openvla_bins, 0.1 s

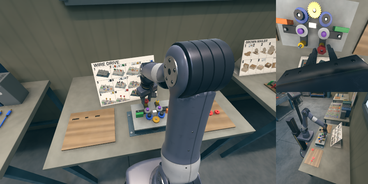R 49 53 710, 0 70 72, -83 40 -39, 36. Base. Head -10 46. Camera 677, 0 -70 -72

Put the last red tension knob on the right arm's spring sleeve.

129 124 125 128 128 128 82 128 128 128 128 128
